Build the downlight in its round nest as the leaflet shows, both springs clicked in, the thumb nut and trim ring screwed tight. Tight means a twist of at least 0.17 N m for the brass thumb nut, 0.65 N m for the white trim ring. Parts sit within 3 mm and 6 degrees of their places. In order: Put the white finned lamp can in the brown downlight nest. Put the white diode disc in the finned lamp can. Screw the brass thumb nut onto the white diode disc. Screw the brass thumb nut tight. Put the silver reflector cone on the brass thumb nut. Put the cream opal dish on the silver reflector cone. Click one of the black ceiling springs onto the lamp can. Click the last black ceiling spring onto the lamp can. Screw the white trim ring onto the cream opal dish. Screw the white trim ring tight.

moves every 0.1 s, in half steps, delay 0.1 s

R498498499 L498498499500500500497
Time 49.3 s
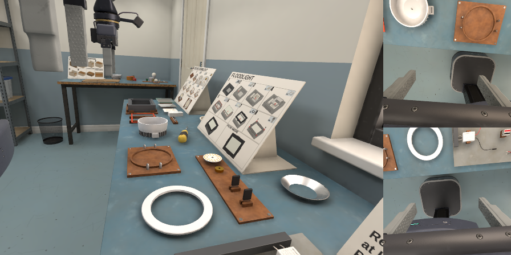C517 R466504313500600500528500404110e423420253 L438514415500600500528500404110e370421395

L503506507500496500500
L510516521500488500492
R498500499 L524532540500476500500
L534548558500466500489
L538560570500458500500
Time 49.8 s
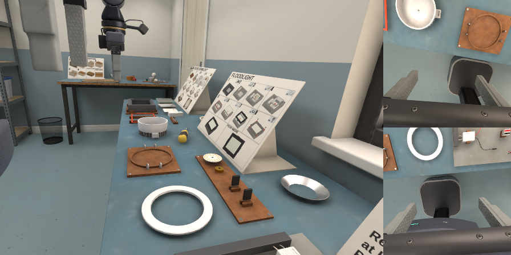C517 R465504313500600500528500404110e423420253 L441519421500600500540500408096e375422397

L541564577501456498493
L542564578501454498500
L544568582501452498494
L547568581503454499500
L546566580503454499496
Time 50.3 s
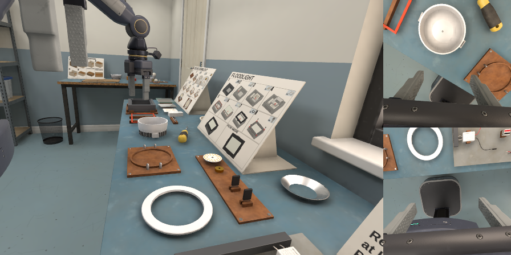C517 R465504313500600500528500404110e422420252 L454537443500600499575500433082e397432408

L541564570501458498500
L532564557501466498500
L521556538501478498500
L507540514
L500524500501498498500
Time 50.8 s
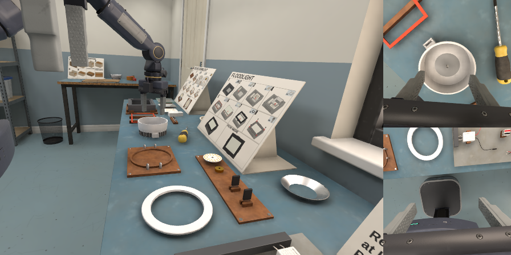C517 R466504313500600500528500404110e422420252 L462554458500600499591500459078e413449418

L499514497
L499506497
hold
hold
hold
hold
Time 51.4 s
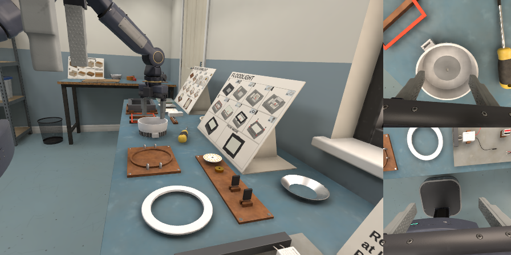C517 R465504313500600500528500404110e422420252 L462557458500600500591500459078e414451419

hold
L498496496
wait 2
L498500499
L498510496
L498518496
L498520496
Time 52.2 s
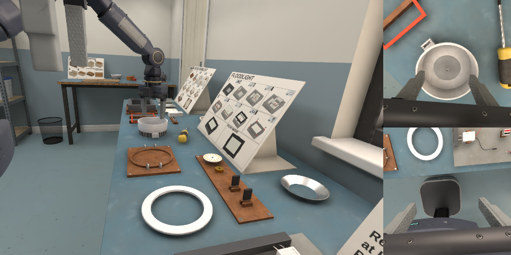C517 R465504313500600500528500404110e422420252 L462558458500600500591500459078e414451419

L498518499
L498516499
L499514497
L499514497
L498514499500500500522
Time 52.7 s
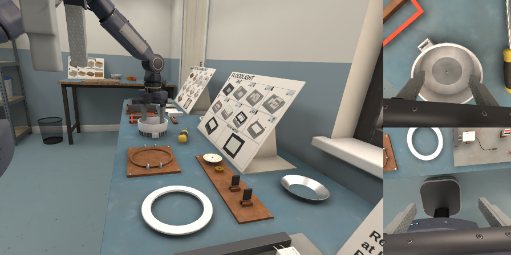C517 R465504313500600500528500404110e422420252 L462563457500600500591500459078e416454420

L498508499
hold
L499498497
hold
hold
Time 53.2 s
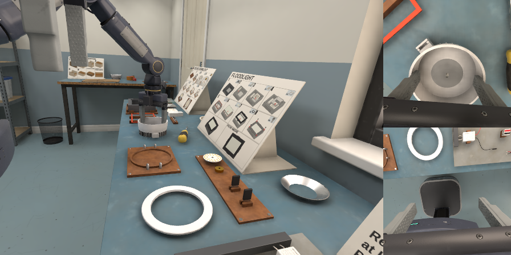C517 R465504313500600500528500404110e422420252 L462566457500600500591500459094e416455420

L498498499
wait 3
L498476499
L499454494
L505440470
L511440440
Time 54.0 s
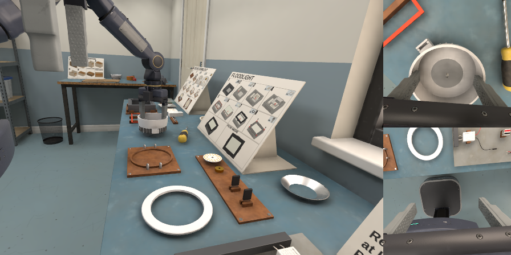C517 R465504313500600500528500404110e422420252 L462560457500600500591500459094e415452419

L515460407503502499500
L518486385
L520498379500502500500
L521498377497504501500
L521496377
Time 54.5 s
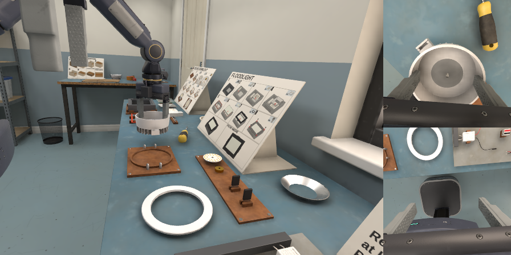C517 R466504313500600500528500404110e422420252 L467553429500600501590500457094e415441407

L520496379500502500500
L518498385500502500500
L515500397500502500500
L511508428
L505516463
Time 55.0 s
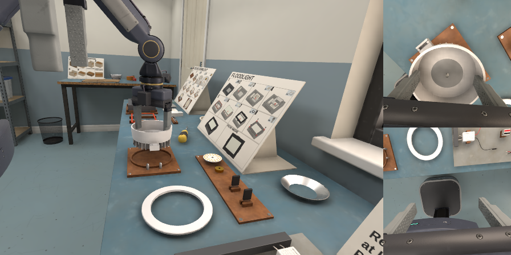C517 R466504313500600500528500404110e422420252 L472553399500600501589500455094e420436392

L500518486
L498512496
hold
hold
hold
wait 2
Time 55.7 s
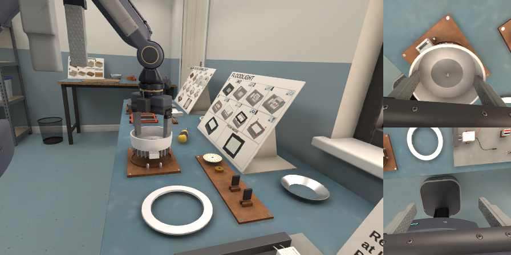C517 R466504313500600500528500404110e422420252 L473557396500600500590500455094e423438390

L499498502
hold
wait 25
L498510496e506508509
L497520493e512514508
L498524496500502500500e515514503
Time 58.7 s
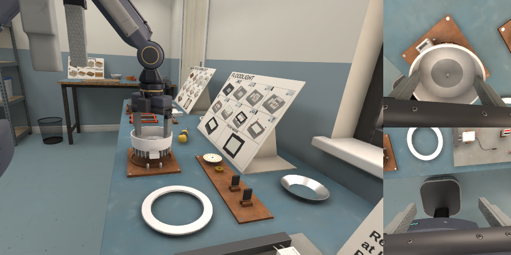C517 R465504313500600500528500404110e422420252 L473558396500600500590500456094e423438391

L499520497
L498516499
L498512499
L498506499
hold
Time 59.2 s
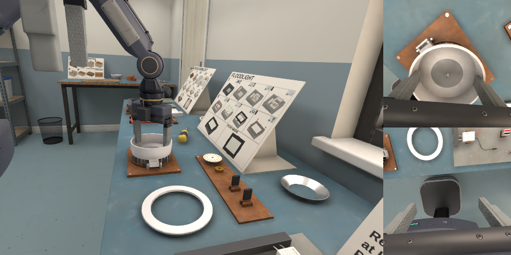C517 R466504313500600500528500404110e422420252 L473563396500600500589500455094e426441392

hold
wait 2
L497498501500500500490
L497498501500500500490
L498498499500500500490
hold
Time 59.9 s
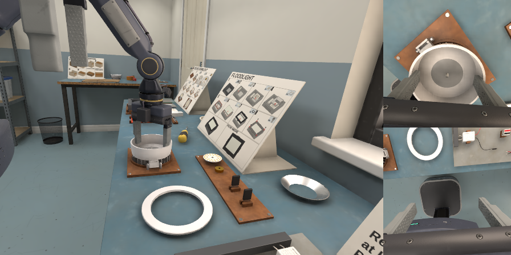C517 R466504313500600500528500404110e422420252 L473564396500600500589500455094e426442392

L498500499500500500492
hold
hold
hold
R504514501 L498476499
R513532502 L496454499
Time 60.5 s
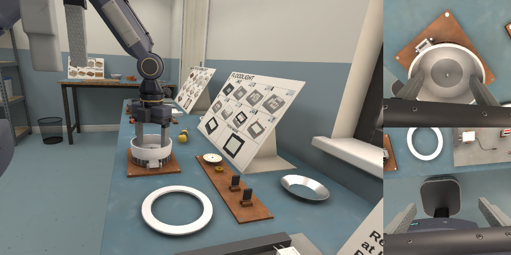C517 R466504313500600500528500404110e422420252 L473564396500600500589500455080e427442392

R521554501 L484432495
R525568502 L469422489
R527572503 L442424483
R527568503 L415432476
R521552501 L402436471
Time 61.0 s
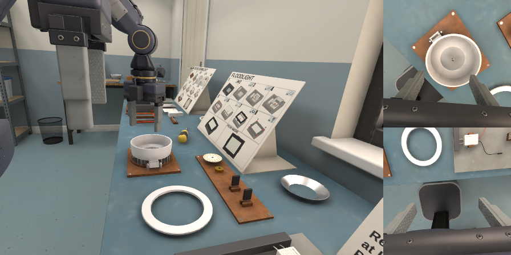C517 R472519313500600500528500404110e431422259 L466547394500600500589500455080e413430390

R512530500 L403440472
R504516501 L405442474
L414448477
L437460483
L460474488
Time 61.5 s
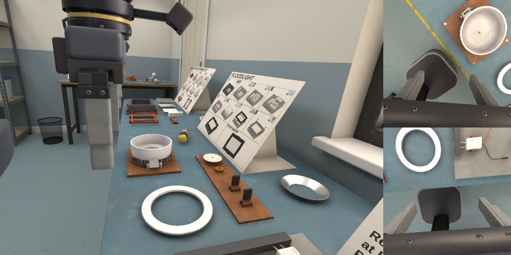C517 R475528314500600500528500404110e437424263 L441531387501600500589499455080e382420390

L481488492
hold
hold
hold
hold
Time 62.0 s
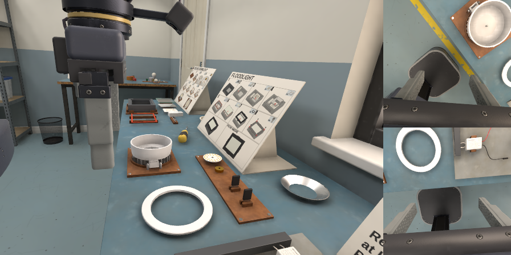C517 R475528314500600500528500404110e437424263 L436528385500600500589500455080e375419390

hold
R497498498
hold
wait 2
R498498499 B501502500
B505509500
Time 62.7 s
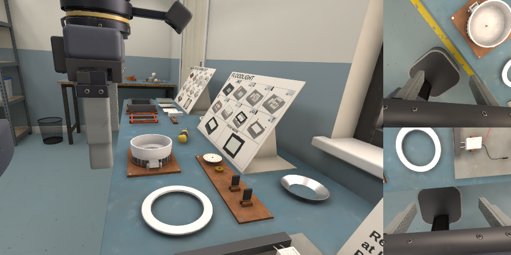C517 R475527314500600500528500404110e436424263 L436528385500600500589500455080e375419390

B512518500
B518528500
B522537500
B527544500
B530549500
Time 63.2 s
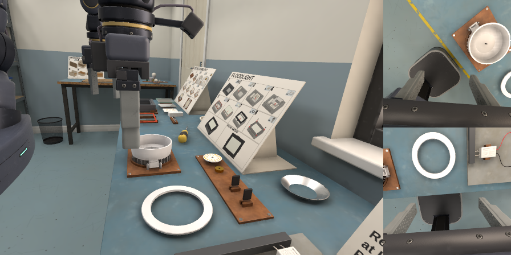C517 R479527330500600500528500404110e440424276 L441528401500600500589500455080e379419404

B532553500
B534555500
B535556500
B534555500
B531550501
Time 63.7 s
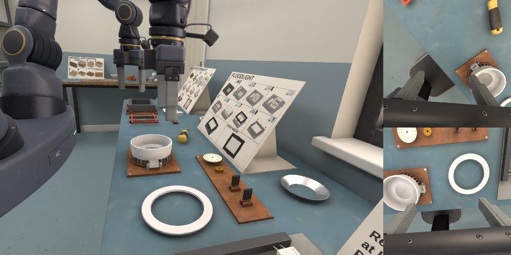C517 R489527363500600500528500404110e449424309 L450528435500600500589500455080e388419437

B529547500
L497498498 B525541500
B520533500
B514524500
B509514500
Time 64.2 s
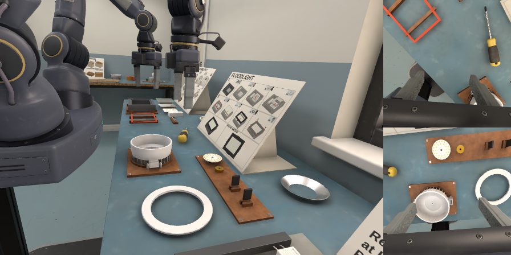C517 R495527389500600500528500404110e456424335 L456528460500600500589500455080e395419463

hold
hold
hold
hold
hold
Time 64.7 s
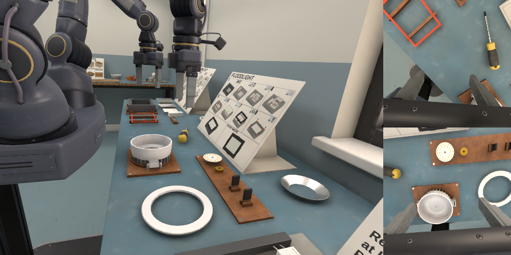C517 R496527391500600500528500404110e457424339 L457527462500600500589500455080e396419467

hold
hold
R511514502500486500495
R526534508500470500484
R546558514500452500500
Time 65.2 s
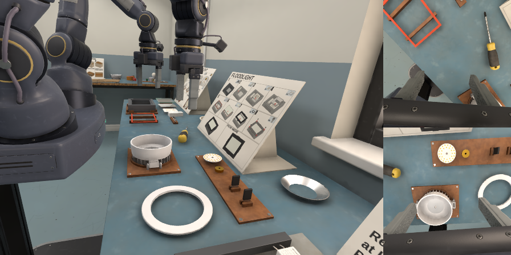C517 R498530391500600500535500406110e459424340 L457528462500600500589500455080e396419467

R559576515500438500471
R568586516501428498500
R572592518501424498485
R562588515501432498500
R552584512501444498500
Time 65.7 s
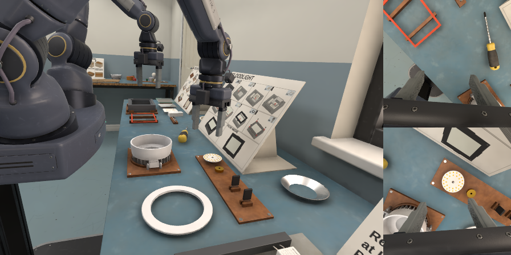C517 R515552396499600500583500444072e479438348 L457528462500600500589500455080e396419467

R529562507501468498500
R508544503
R500524500501498498500
R498514499
hold
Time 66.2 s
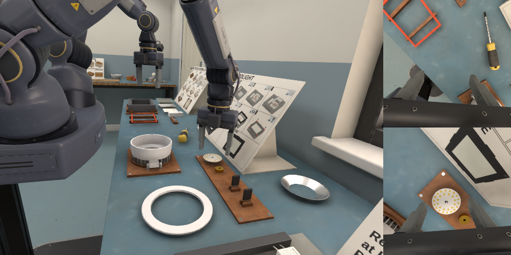C517 R520565397500600500593500463072e489450352 L457528462500600500589500455080e396419467

hold
hold
hold
R497510498
R494522498
R495522497
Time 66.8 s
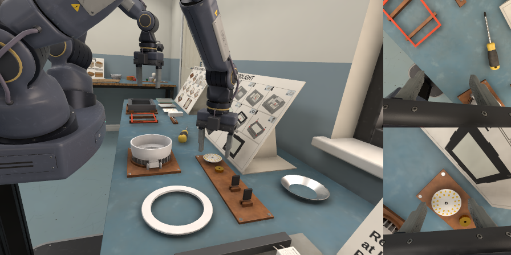C517 R520568397500600500593500462072e490451353 L457528462500600500589500455080e396419467

R498516499
R498510499
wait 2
R498498499500500500460
R500498500500500500460
R500498500500500500460
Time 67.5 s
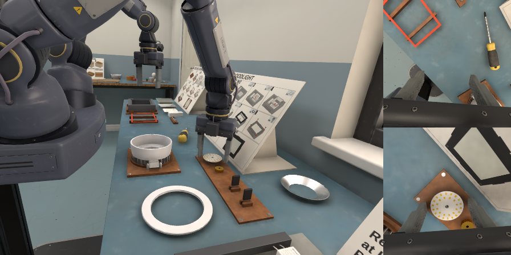C517 R520571397500600500593500462072e491453354 L457528462500600500589500455080e396419467

hold
R498498499500500500460
R498498499500500500490
R498498499500500500490
R498498499500500500490
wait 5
R498478499
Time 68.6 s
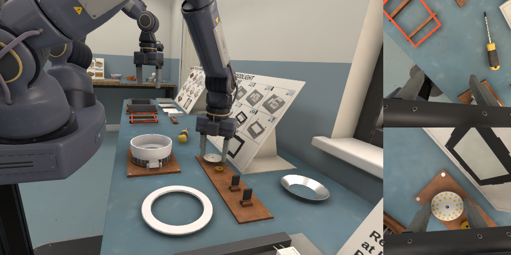C517 R520571397500600500593500462057e491453354 L457528462500600500589500455080e396419467

R496454499
R484432499
R463426497
R427446498
R394470497500500500500
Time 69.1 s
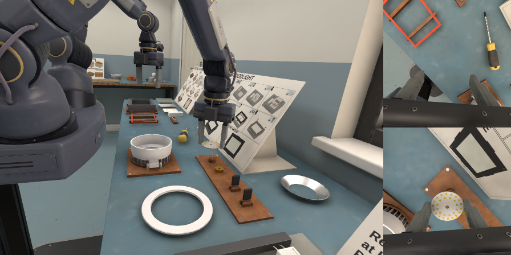C517 R516558397500600500593500462057e485445350 L457528462500600500589500455080e396419467

R381484496
R375486497
R378488496e456464505
R385492496e458470509
R416514497e479488525
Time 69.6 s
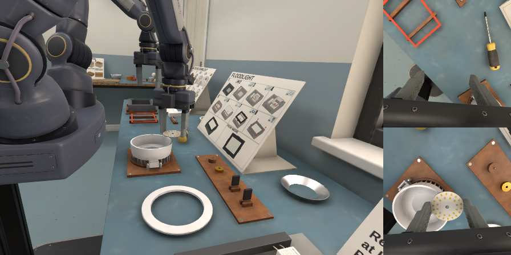C517 R485553396501600500593500462057e471432351 L457528462500600500589500455080e396419467

R452536497e504506538
R479542498e514516540
R494538498e515518536
R498526499e511514524
R498514499e507508514
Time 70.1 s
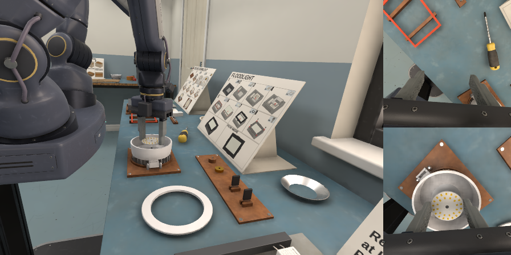C517 R473561396500600500593500462057e470433359 L457528462500600500589500455080e396419467

Re503504507
R500500500
R500500500
hold
hold
R497502501
